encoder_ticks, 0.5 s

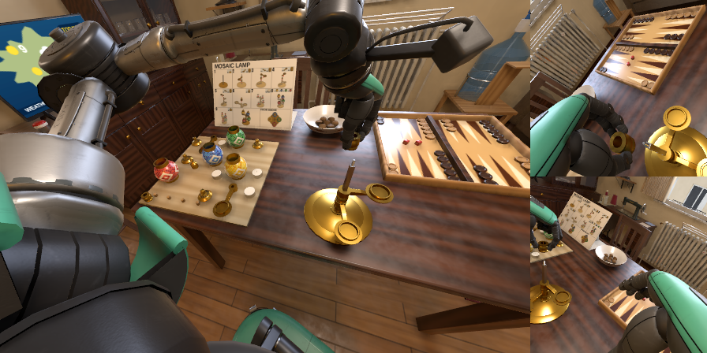R joints 82 64 -39 96 112 -80 -3, 512 -229 346, -10 37 -92, 73 66 19, 96, tips 15 -12 123, 21 106 124, 4 106 125, -13 107 122, -28 104 102. L joints 124 52 -93 124 77 -78 65, 476 96 262, 0 0 -100, -99 17 0, 21, tips 14 -29 124, 23 -65 125, 6 -65 125, -10 -43 56, -22 -42 51. Torso joints 190. Base. Head 35 37. Camera 154 50 476, 52 46 -72, 57 -81 -11
2986,2778,1605,3145,3322,1134,2009,96,15,-12,123,21,106,124,4,106,125,-13,107,122,-28,104,102,3462,2638,990,3463,2925,1159,2793,21,14,-29,124,23,-65,125,6,-65,125,-10,-43,56,-22,-42,51,190,0,0,2048,2452,2470

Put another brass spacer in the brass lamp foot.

2986,2779,1605,3145,3322,1134,2009,96,15,-12,123,21,106,124,4,106,125,-13,107,122,-28,104,102,3431,2619,982,3469,2889,1187,2802,6,16,-41,121,23,-59,123,6,-59,123,-11,-43,56,-22,-42,51,190,0,0,2048,2451,2470
